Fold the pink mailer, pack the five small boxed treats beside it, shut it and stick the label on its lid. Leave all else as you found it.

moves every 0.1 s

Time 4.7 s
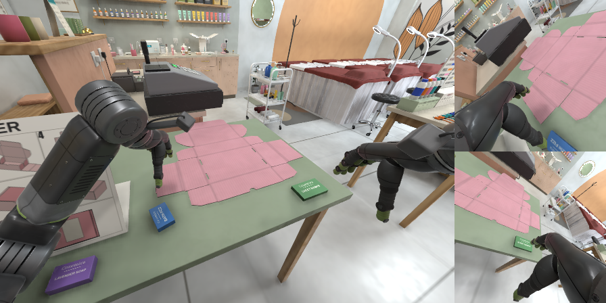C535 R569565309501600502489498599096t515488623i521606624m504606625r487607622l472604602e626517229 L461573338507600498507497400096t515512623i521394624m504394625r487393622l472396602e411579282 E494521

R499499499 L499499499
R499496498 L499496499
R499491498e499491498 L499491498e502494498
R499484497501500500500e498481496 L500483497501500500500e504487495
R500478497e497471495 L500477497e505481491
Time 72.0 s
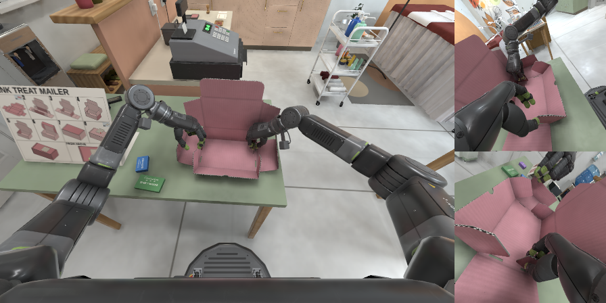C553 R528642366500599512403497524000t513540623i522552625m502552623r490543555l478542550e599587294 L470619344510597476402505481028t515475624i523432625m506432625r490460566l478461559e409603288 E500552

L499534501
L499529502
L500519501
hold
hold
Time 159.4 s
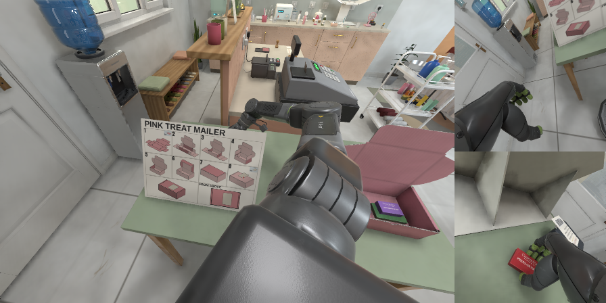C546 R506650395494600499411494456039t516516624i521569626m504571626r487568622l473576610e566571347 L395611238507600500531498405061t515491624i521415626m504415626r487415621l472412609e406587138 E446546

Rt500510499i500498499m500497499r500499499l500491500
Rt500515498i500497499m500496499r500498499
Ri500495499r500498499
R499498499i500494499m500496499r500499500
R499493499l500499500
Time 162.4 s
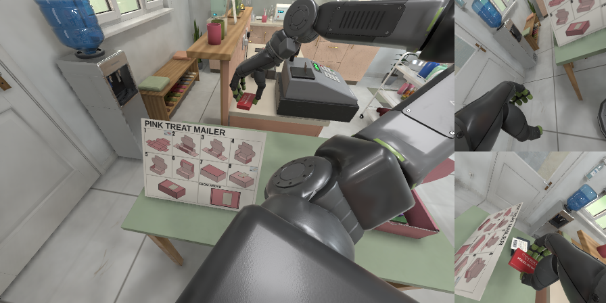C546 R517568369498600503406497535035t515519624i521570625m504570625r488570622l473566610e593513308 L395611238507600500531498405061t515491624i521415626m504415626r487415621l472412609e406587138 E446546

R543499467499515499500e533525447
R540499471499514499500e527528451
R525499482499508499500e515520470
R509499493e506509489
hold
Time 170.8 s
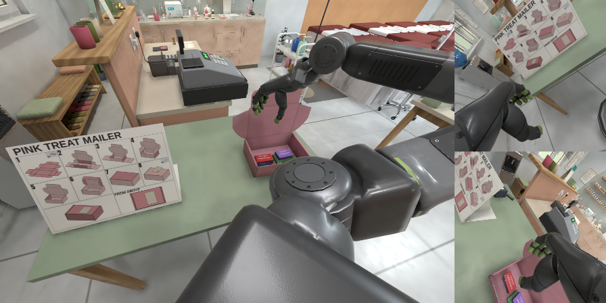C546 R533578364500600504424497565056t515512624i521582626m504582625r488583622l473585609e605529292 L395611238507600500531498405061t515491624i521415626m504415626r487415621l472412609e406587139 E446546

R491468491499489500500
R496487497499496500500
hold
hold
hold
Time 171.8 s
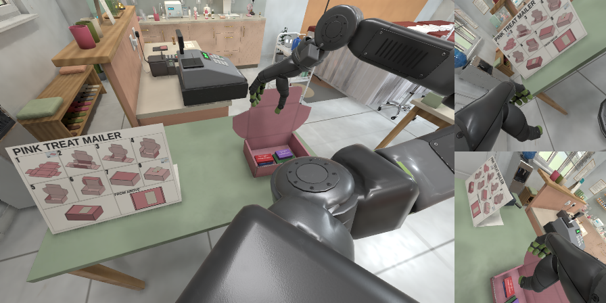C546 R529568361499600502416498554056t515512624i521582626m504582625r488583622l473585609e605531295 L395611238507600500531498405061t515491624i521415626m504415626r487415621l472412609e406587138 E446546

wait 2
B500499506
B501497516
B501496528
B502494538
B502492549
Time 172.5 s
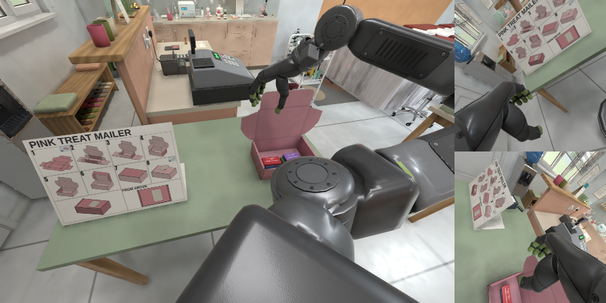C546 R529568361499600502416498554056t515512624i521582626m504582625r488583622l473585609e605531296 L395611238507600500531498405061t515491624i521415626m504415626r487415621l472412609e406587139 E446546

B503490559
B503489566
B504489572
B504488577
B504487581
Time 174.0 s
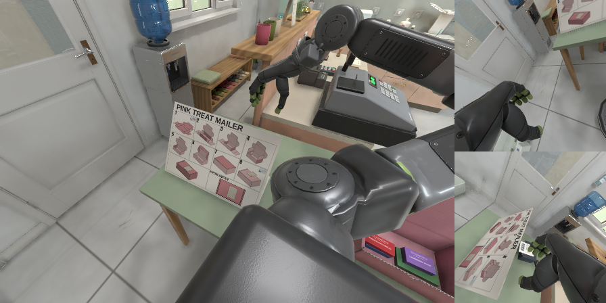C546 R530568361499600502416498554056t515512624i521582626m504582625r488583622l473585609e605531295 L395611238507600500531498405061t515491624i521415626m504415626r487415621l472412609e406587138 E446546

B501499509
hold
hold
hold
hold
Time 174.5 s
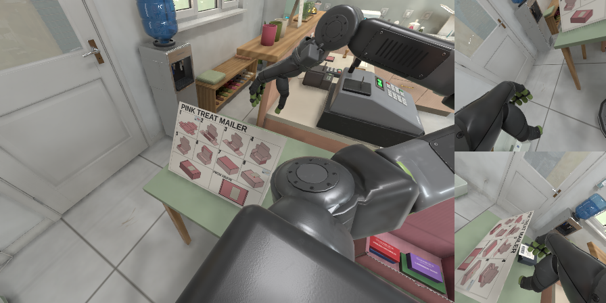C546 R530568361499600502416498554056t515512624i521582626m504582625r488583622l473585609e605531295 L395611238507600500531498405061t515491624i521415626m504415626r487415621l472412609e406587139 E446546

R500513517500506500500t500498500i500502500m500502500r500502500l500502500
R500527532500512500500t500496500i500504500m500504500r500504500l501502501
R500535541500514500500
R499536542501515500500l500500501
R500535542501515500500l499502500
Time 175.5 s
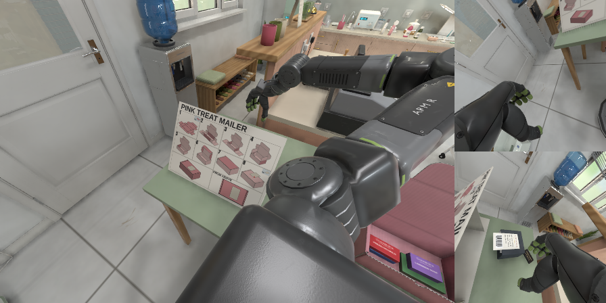C546 R531599396500600503447497585063t515508624i521586626m504586625r488587622l472589609e595530319 L395611238507600500531498405061t515491624i521415626m504415626r487415621l472412609e406587138 E446546

R500536542502515500500
R499534541501515500500
R499535541501516500500
R498536541502516500500
R499536540502515500500
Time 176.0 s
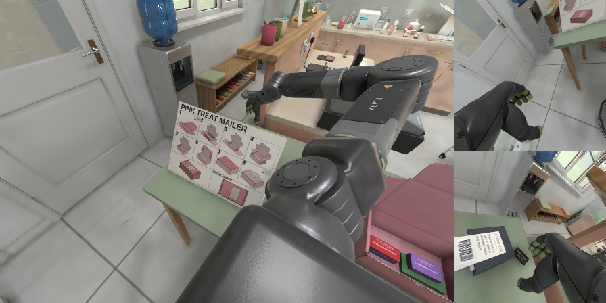C546 R532617416500600504471496596063t515508624i521586626m504586625r488587622l472589609e585540335 L395611238507600500531498405061t515491624i521415626m504415626r487415621l472412609e406587138 E446546

R500537540501515500500
R502537540501515500500
R502534538502514500500
R501521524502510499500
R500508510
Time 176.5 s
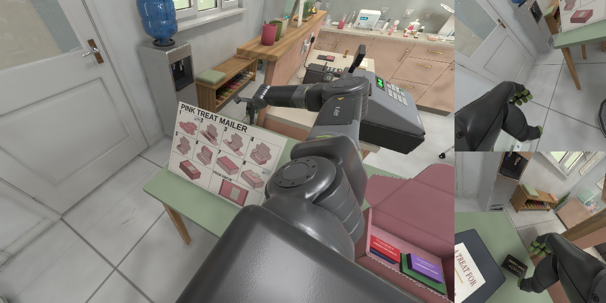C547 R533634433501600505493495600064t515508625i521586626m504586625r488587622l472589609e572555345 L395611238507600500531498405061t515491624i521415626m504415626r487415621l472412609e406587137 E446546

hold
hold
hold
hold
R497515499500499500500
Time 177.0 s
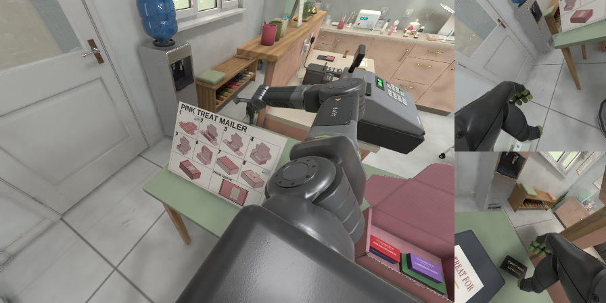C546 R533634434502600506494494600064t515508625i521586626m504586625r488587622l472589609e572555346 L395611238507600500531498405061t515491624i521415626m504415626r487415621l472412609e406587138 E446546

R495529498499499501500
R496533498
R498526500
R499519500
R499511499
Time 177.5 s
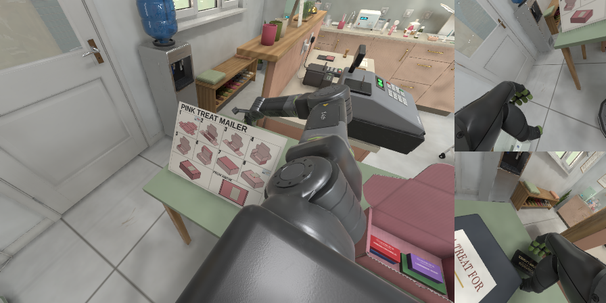C547 R532648433501600505494495600064t515508625i521586626m504586625r488587622l472589609e567561348 L395611238507600500531498405061t515491624i521415626m504415626r487415621l472412609e406587138 E446546

R499504499
hold
hold
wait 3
R500498499
R500497499
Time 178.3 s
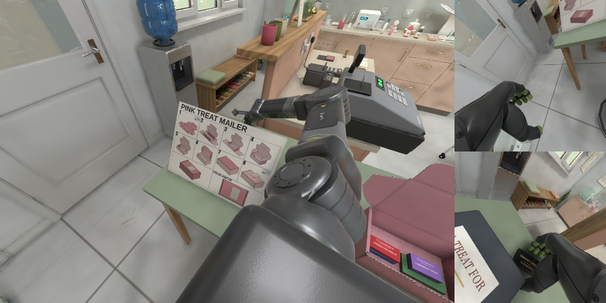C546 R532649433501600505494495600064t515508624i521586626m504586625r488587622l472589609e567562348 L395611238507600500531497405061t515491624i521415626m504415626r487415621l472412609e406587138 E446546

hold
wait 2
Rt500505500i500496500m500495500r500496500l500497500
hold
Ri500496500m500495500r500495500l500497500
Rt500504500i500495500m500495500r500495500l500496500
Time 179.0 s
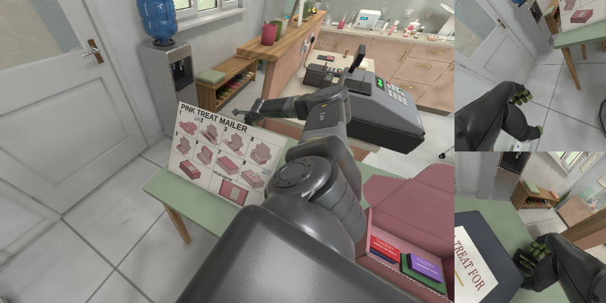C546 R532649433501600505494495600055t515512625i521582626m504581625r488583622l472586609e567562348 L395611238507600500531498405061t515491624i521415626m504415626r487415621l472412609e406587138 E446546

Rt500504500i500495500m500495500r500495500l500496500
Rt500504500i500495500m500495500r500495500l500496500
Rt500504500i500495500m500495500r500495500l500497500
Rt500504500i500495500m500495500r500495500l500496500
Rt500504500i500494500m500495500r500494500
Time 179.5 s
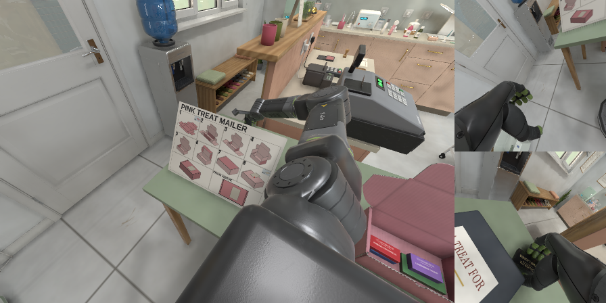C546 R532649433501600505494495600041t515518625i521575626m504574625r488575622l472579610e567562348 L395611238507600500531498405061t515491624i521415626m504415626r487415621l472412609e406587138 E446546

Rt500504500i500494500m500495500r500494500l500496500
Rt500504500i500494500m500495500r500494500l500496500
Rt500505500i500494500m500495500r500494500l500496500
Rt500502500i500499500m500499500r500494500l500495500
Rt500506499i500498499l500491500
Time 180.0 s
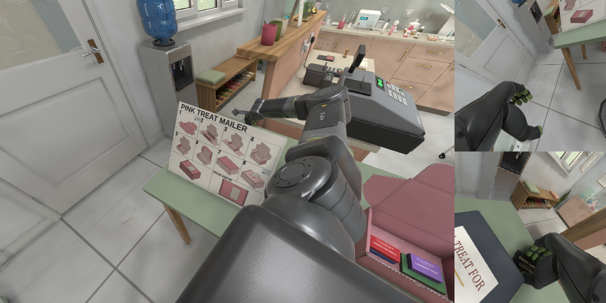C546 R532649433501600505494495600033t515520625i521568626m504568626r488567622l472573610e567562348 L395611238507600500531498405061t515491624i521415626m504415626r487415621l472412609e406587138 E446546

Rt501511498i500496499m500499499r500498499
Rt501514497i500494498m500497498r500497499
R499496499t500512497
R498490499t499513497i500492498m500496499r500498499l500498500
R498480500
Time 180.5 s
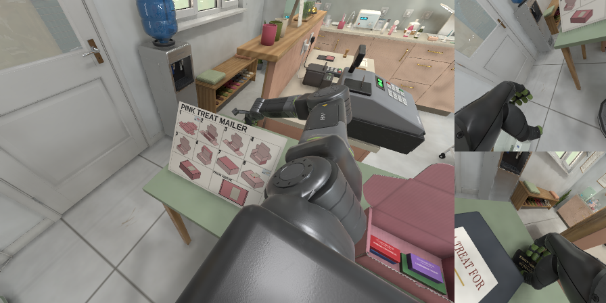C547 R532648433501600505494495600031t516522624i521568625m504568625r488566622l472565610e568561348 L395611238507600500531498405061t515491624i521415626m504415626r487415621l472412609e406587138 E446546

R498469500
R499471500
R498483500
hold
hold
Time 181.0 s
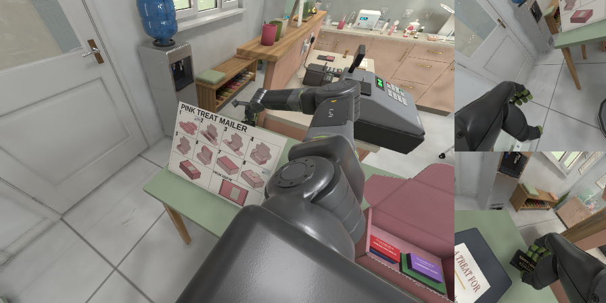C546 R532638434501600505494495600031t515522624i521568625m504568625r488566622l472564610e570557347 L395611238507600500531498405061t515491624i521415626m504415626r487415621l472412609e406587138 E446546

hold
hold
hold
R499475497500499500500
R498452495500498500500
R495438490501493500500
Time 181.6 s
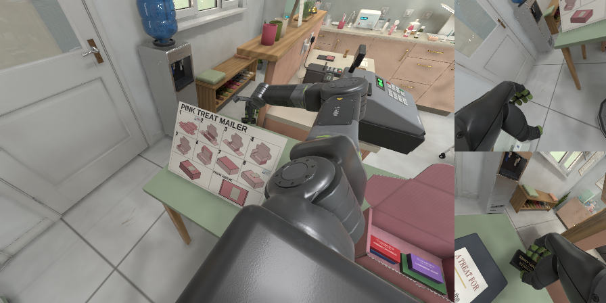C547 R531630433501600505492495600031t515522624i521568625m504568625r488566622l472564610e573554345 L395611238507600500531497405061t515491624i521415626m504415626r487415621l472412609e406587138 E446546

R492441485500489499500
R490442483500487499500e518486486
R489444482499486500500
R490445482499486500500
R491445482499486499500
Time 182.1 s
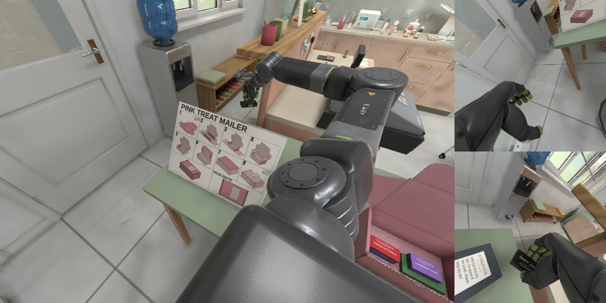C546 R527601425500600505471495596031t515522624i521568625m504568625r488566622l472564610e581546339 L395611238507600500531497405061t515491624i521415626m504415626r487415621l472412609e406587138 E446546

R491443482499486500500
R491444482499486500500
R491443480499486500500
R489445476499486499500t498513498
R485453468499485499500
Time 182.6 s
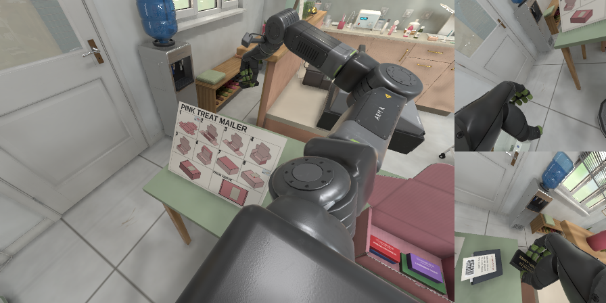C546 R522573416500600504449496586031t515522624i521568625m504568625r488566622l472564610e583545337 L395611238507600500531498405061t515491624i521415626m504415626r487415621l472412609e406587138 E446546

R479463460500484500500
R475477452500485500500
R473490447499486500500
R472499447499486499500
R471502448499486500500
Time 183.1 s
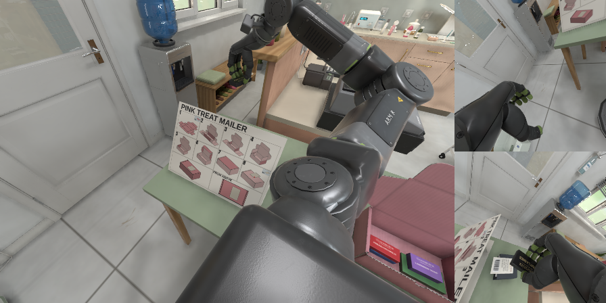C546 R511562393500600505428497569031t514521625i521568625m504568625r487567622l472564610e586543334 L395611238507600500531498405061t515491624i521415626m504415626r487415621l472412609e406587138 E446546

R471503449499486500500e501503499
R471504447498487500500
R471504447498486500500t501513497
R472502448499486500500
R473501449499486500500
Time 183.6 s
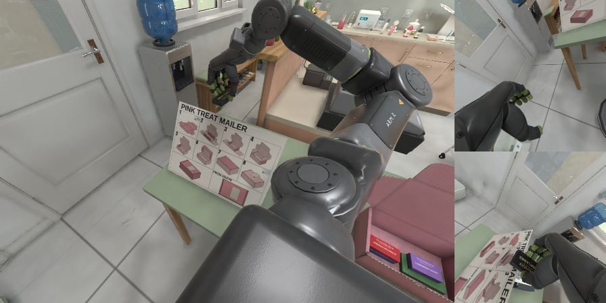C546 R496564366499600504413497550031t514521625i521568625m504568625r487567622l472564610e586544334 L395611238507600500531498405061t515491624i521415626m504415626r487415621l472412609e406587138 E446546

R475501453499488500500
R483501470499492500500
R493500488
hold
hold
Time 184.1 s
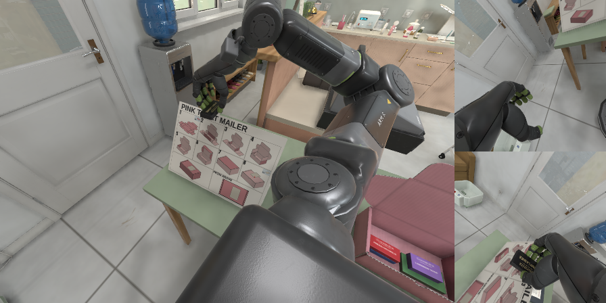C546 R490564353499600503408498539031t515521624i521568625m504568625r487567622l472564610e583546338 L395611238507600500531498405061t515491624i521415626m504415626r487415621l472412609e406587138 E446546

hold
hold
R498500500
R498501501
hold
hold
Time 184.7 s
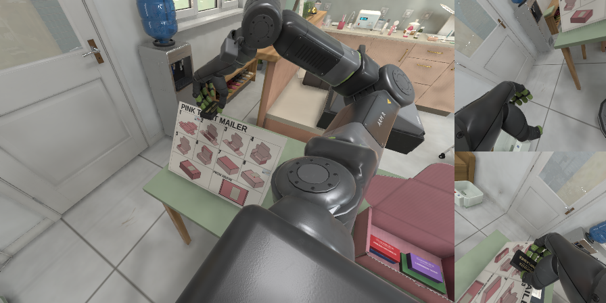C546 R490564354499600503408498539031t515521624i521568625m504568625r487567622l472564610e583546338 L395611238507600500531498405061t515491624i521415626m504415626r487415621l472412609e406587138 E446546

R499499500
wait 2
B499500498
B496499490
B492498478
B487497465
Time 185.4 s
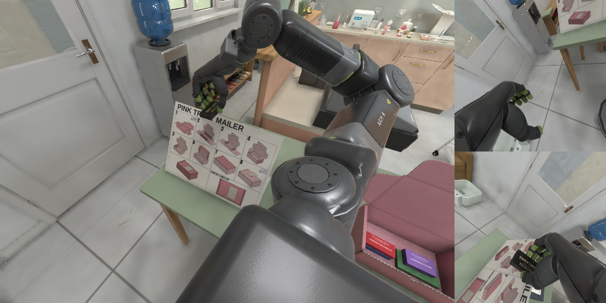C546 R490565353499600503408498539031t515521624i521568625m504568625r487567622l472564610e585546336 L395611238507600500531497405061t515491624i521415626m504415626r487415621l472412609e406587139 E446546

B483496455
B479495445
R501499499 B475494437
B473494430
B471494425
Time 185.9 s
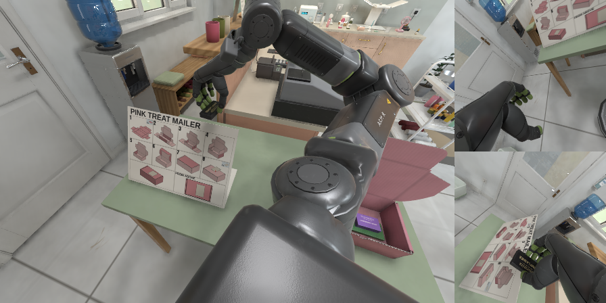C546 R490565353499600503408498539031t515521624i521568625m504568625r487566622l472564610e583546337 L395611238507600500531497405061t515491624i521415626m504415626r487415621l472412609e406587138 E446546

B470495421
B469494419
B469494419
B470494423
B471494425
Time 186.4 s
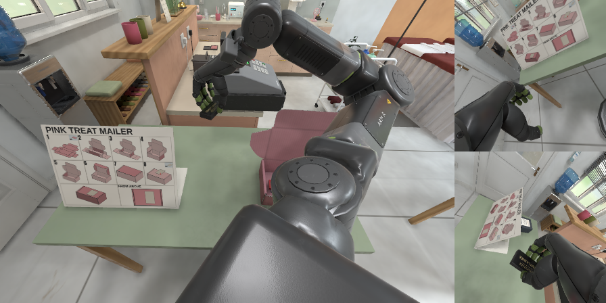C546 R489564353499600503408498539031t515521624i521568625m504568625r487566622l472564610e583546337 L395611238507600500531497405061t515491624i521415626m504415626r487415621l472412609e406587138 E446546

B473495430
B476495438
B480496447
B484496458
B488497468
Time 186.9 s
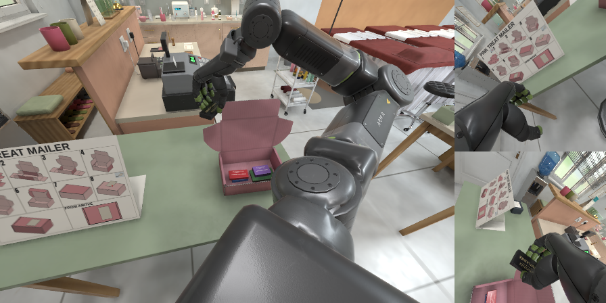C546 R489564354499600503408497539031t515521624i521568625m504568625r487566622l472564610e582546338 L394611238507600500531498405061t515491624i521415626m504415626r487415621l472412609e405587139 E446546

B493498480
B497499491
B498498492
B497495485
B494491472
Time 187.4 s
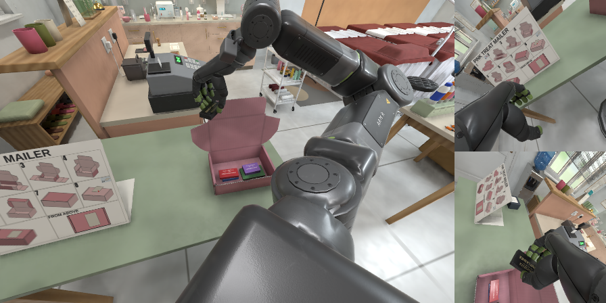C546 R490564354499600503408498539031t515521624i521568625m504568625r487566622l472564610e583546338 L395611238507600500531498405061t515491624i521415626m504415626r487415621l472412609e407587138 E446546

Rt502513498i499493499m500497500 B491486460
B488483450
B486480440
B484478433
Rt500513497 B483476427
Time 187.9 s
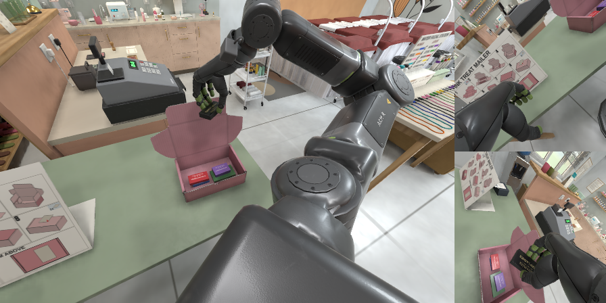C546 R490564354499600503408498539031t516522625i520569626m504568626r488565621l472564610e583546338 L395611238507600500531498405061t515491624i521415626m504415626r487415621l472412609e406587138 E446546

B482475423
B481475420
B481475420
B481475421
B482475424
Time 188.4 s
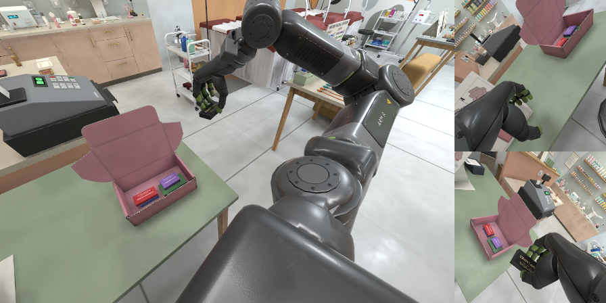C546 R490564353499600503408498539031t516522624i520569626m504568626r488565621l472564610e583546337 L395611238507600500531497405061t515491624i521415626m504415626r487415621l472412609e406587138 E446546

B483476428
B485479436
Rt499512497i500491498m500496498r501500500 B487482444
B490485454
B492488464
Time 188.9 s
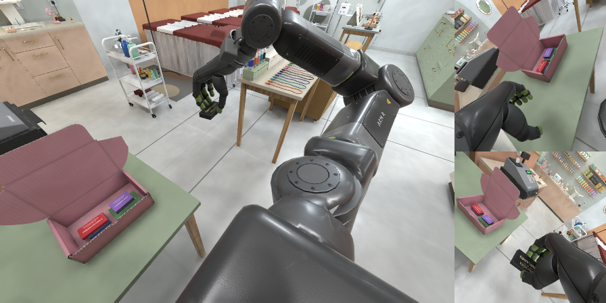C546 R489564353498600503408498539031t515522624i520568626m504568626r488566621l472564610e582546337 L395611238507600500531498405061t515491624i521415626m504415626r487415621l472412609e405587138 E446546

B495492476
B498497489
hold
hold
hold
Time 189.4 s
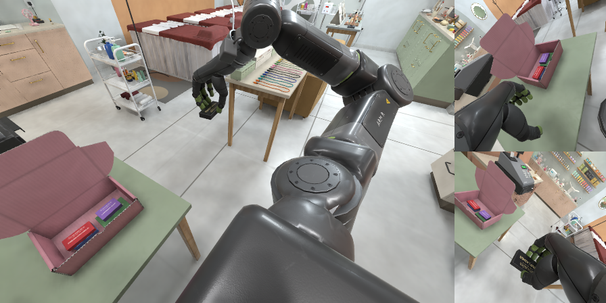C546 R489564353499600503408498539031t514522624i520568626m504568626r488566621l472564610e583546338 L395611238507600500531498405061t515491624i521415626m504415626r487415621l472412609e406587138 E446546

hold
hold
hold
hold
hold
E504500
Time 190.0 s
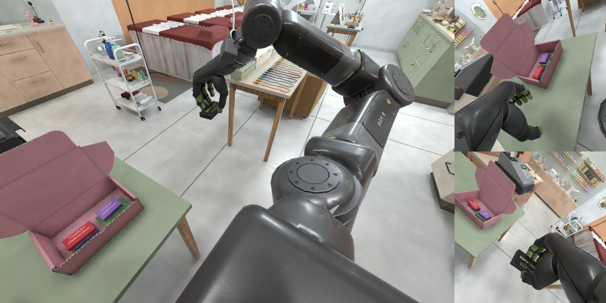C546 R490564354499600503408498539031t514522624i520568626m504568626r488566621l472564610e583546338 L395611238507600500531498405061t515491624i521415626m504415626r487415621l472412609e406587138 E446546

E522501
E552503
E587505
E616507
E634509
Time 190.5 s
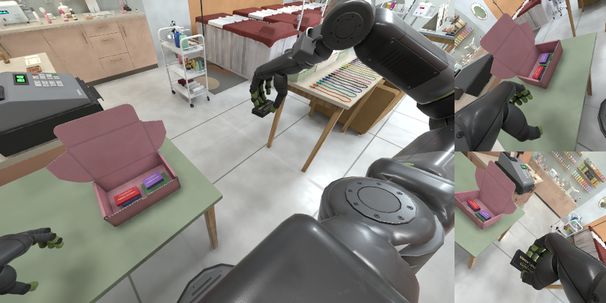C548 R535564349500600503428498570031t514522624i520568626m504568626r488566621l472564610e616545301 L405610275506600497495498400061t515491624i521415626m504415626r487415621l472412609e379586178 E467547

E638509
E625508
Rt501513498r499500500 E599506
E563504
hold
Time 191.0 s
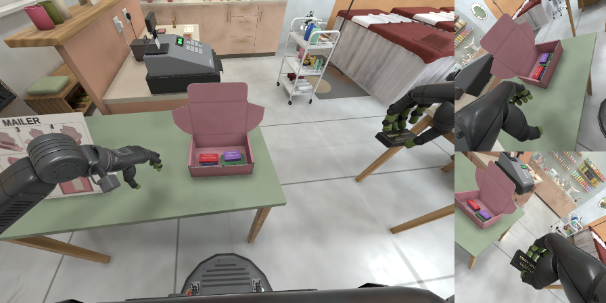C550 R593563312502600503476498597031t514522624i520568626m504568626r488566621l472564610e636545228 L443610318504600494443498418061t515491624i521415626m504415626r487415621l472412609e370586249 E499549

hold
hold
hold
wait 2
R482508509500501500500
R464517517500502500500
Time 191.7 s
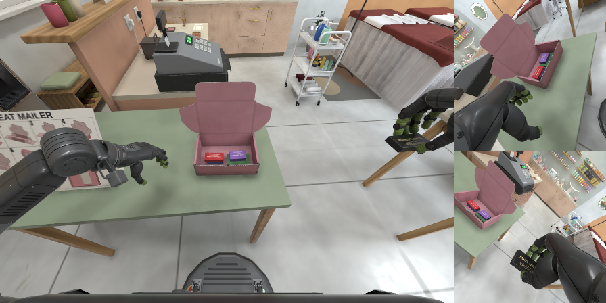C550 R593564311502600503479498598031t514522625i520568626m504568626r488566621l472564610e636545228 L445609320504600494441498419061t515491624i521415626m504415626r487415621l472412609e371586253 E500549

R455523523500502500500
R456523525
R456523524501502500500
R455523523501502500500
R455523522501502500500
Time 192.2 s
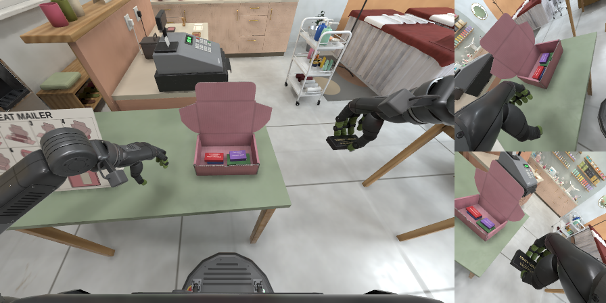C550 R570576322502600503482497598031t514522625i520568626m504568626r488566621l472564610e633558258 L445610320504600494441498419061t515491624i521415626m504415626r487415621l472412609e371586252 E500549

R454523522500502500500e474521557
R452524522500503500500
R452524523
R454524522501502500500
R455525521501502500500
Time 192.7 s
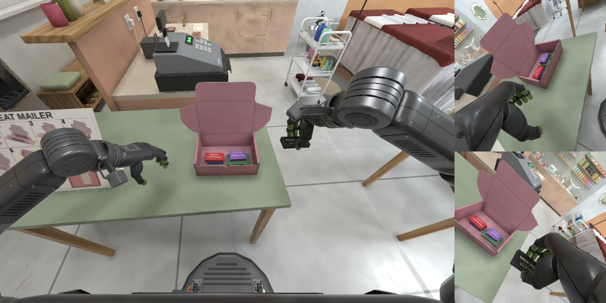C550 R549587333502600503486497599031t514522625i520568626m504568626r488566621l472564610e617569285 L446610320504600494441497419061t515491624i521415626m504415626r487415621l472412609e371586252 E500549

R457525520501502500500
R458525520501502500500
R457524521501502501500
R456524521501502501500e460512524
R456525521501503500500
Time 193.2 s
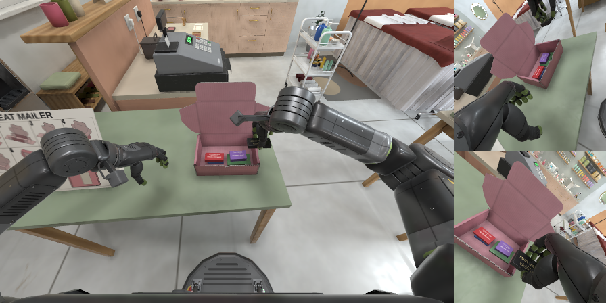C550 R524602344502600504490497599031t514522625i520568626m504568626r488566621l472564610e597577299 L446610320504600494441497419061t515491624i521415626m504415626r487415621l472412609e371586252 E500549

R457525521
R456524521501502501500
R454522521501502501500
R453523522501502501500
R455524522501502500500e454505509
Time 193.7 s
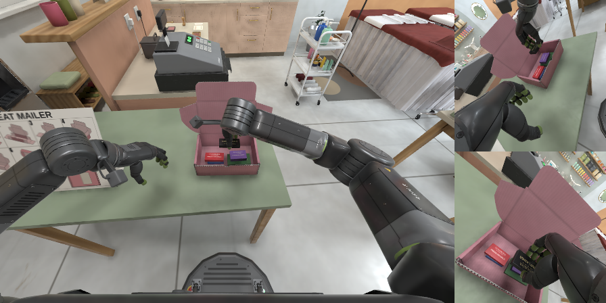C550 R501614355502600504494496600031t514522625i520568626m504568626r488566621l472564610e574582307 L446610320504600494441498419061t515491624i521415626m504415626r487415621l472412609e371586252 E500549

R462531519501502500500t502513497m500495498r500501501e461507504
R473536515502502501500e470511499
R486543509
R497543503m501496499r500498500
R502536500
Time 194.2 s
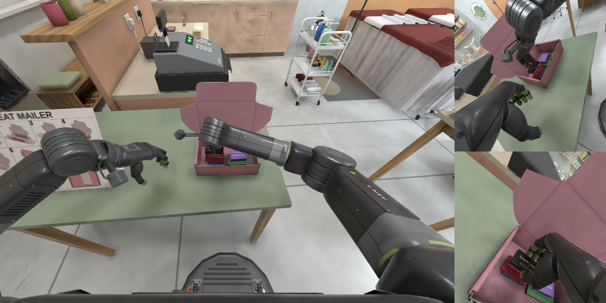C550 R488634362502600505496495600031t515522624i520568626m504568625r487567622l472564610e561589306 L446610320504600494441498419061t515491624i521415626m504415626r487415621l472412609e372586252 E500549

R502523500
R501511500
R502503499500500500500t500513498r500498499
R502501499
R502501499
hold
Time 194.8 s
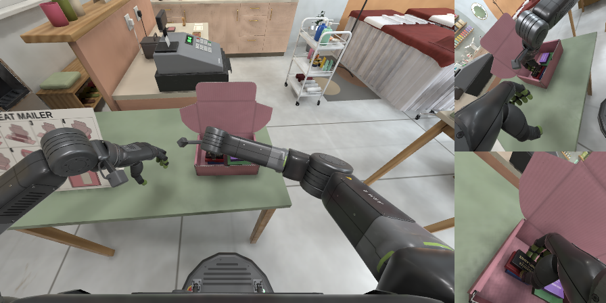C550 R488640362502600506496494600031t516522625i520568626m505568625r487566622l472564610e560592305 L446610320504600494441498419061t515491624i521415626m504415626r487415621l472412609e372586252 E500549

R501499500500500500500
Rt499513497r501499500
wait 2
Rt499512498i500493498m500497499 Lt500499500i500501500m500501500r500501500l500502500
Rt500505499i500497499m500499499r500499500 Lt500495500i500505500m500505500r500505500l500505500
Rt500499500i500501500m500501500r499500500 Ll500505500
Rt500499500i500501500r500501500l500501500 Lt500495500i500505500m500505500r500505500l500505500
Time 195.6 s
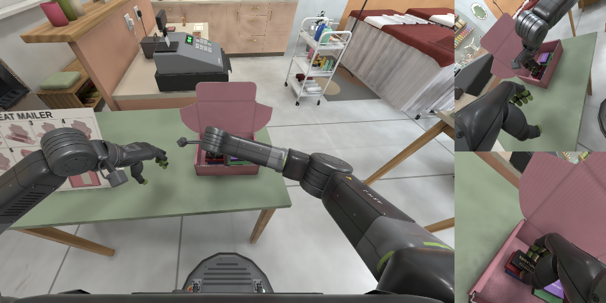C550 R488640362502600506496494600032t515521625i521568626m504568625r488567622l472564610e560592305 L446610320504600494441498419056t515489624i521418626m504418626r487418621l472416609e372586252 E500549

Rt500499500i500502500m500502500r500502500l500502500 Lt500496500i500504500m500504500r500504500l500504500
Rt500498500i500502500m500503500r500503500l500503500 Lt501495500m500502500
Rt500496500i500504500m500504500r500505500l500505500 Lt500501500i500501500r500501500l500501500
R501499499t500492500i500510500m500509500r500510500l500512500 Lt500497500i500503500m500502500r500501500
Rt500494500m500509500r500510499l500513500 Lt499500500i499500500m500501500
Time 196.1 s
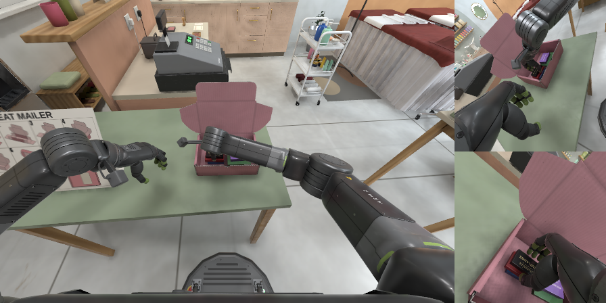C550 R488640362502600506496494600047t515514625i521577626m504576625r488575622l472574610e560592305 L446610320504600494441498419045t515483624i521424626m504423626r487422621l472420609e372586252 E500549

Rt500497500r500508499l501512499 Lt500499500
Li500499500
hold
Rl500501500
R502490499
R504478500
